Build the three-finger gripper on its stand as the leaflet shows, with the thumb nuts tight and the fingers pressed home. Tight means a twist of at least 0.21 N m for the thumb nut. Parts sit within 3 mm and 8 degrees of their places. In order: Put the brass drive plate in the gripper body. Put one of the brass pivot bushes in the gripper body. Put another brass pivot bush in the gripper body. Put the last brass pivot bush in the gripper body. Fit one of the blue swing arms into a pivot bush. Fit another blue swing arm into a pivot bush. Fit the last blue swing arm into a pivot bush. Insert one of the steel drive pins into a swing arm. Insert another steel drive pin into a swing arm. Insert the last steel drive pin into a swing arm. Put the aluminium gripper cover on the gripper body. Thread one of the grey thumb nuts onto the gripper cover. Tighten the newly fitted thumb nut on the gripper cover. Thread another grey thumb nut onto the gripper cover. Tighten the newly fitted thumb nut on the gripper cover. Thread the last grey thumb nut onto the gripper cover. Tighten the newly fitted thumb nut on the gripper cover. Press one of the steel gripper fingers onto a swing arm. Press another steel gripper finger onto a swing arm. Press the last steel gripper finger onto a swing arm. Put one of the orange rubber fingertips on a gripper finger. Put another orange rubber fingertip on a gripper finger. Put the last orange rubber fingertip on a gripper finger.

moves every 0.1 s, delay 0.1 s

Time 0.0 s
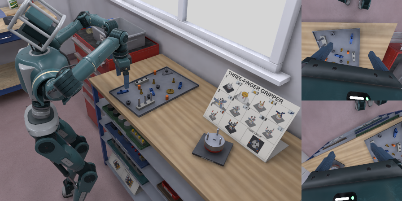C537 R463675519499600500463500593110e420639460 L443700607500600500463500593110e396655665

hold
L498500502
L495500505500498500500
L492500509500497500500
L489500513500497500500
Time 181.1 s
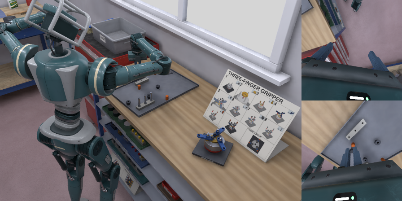C537 R477724628500600502599500512011e512679562 L360690632500600500400500494110e289655621

R529493463
R529495462499499500500
R529496462
R529496462
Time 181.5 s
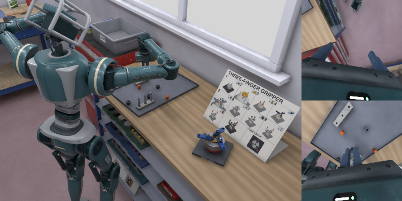C537 R490720612500600502599500513011e520677544 L360690632500600500400500494110e289655621

R531497462
R532497462
R531496462
R530496463500499500500
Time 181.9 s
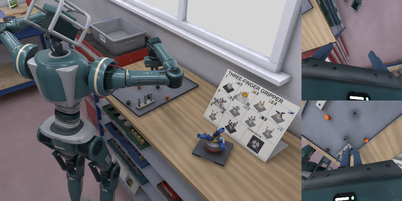C537 R503718595500600501599500513011e523675523 L360690632500600500400500494110e289655621

R529495464
R529495464
R529497463499500500500
R528498462
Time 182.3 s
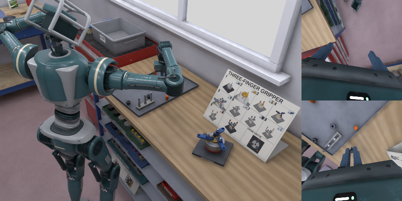C537 R516716578500600502599500514011e521673503 L360690632500600500400500494110e289655621

R528497461
R528497461e485498467
R527497461500499500500
R526496460
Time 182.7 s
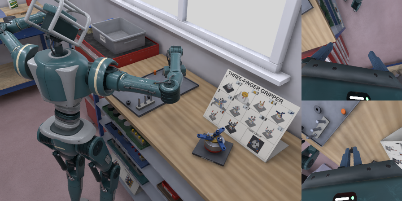C537 R529715561500600501599500514011e515670487 L360690632500600500400500494110e289656621

R526496459e484497474
R525498459
R525498460
R525498459
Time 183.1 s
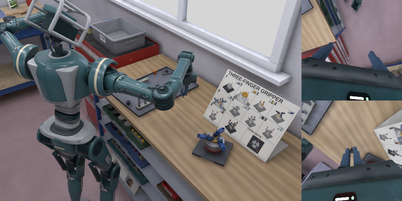C537 R540713542500600502599500515011e507669475 L360690632500600500400500494110e289655621

R524497460e487500485
R524497460
R524497460499499500500
R525496460
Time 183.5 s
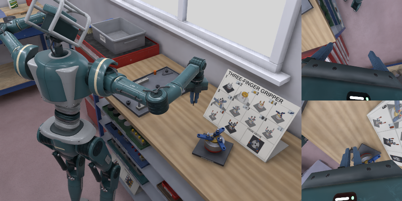C537 R551712524499600502599500515011e501668469 L360690632500600500400500494110e289656621

R526496460e496501495
R527497459500500499500 Le500499500
R526499459e499499500
R525499459
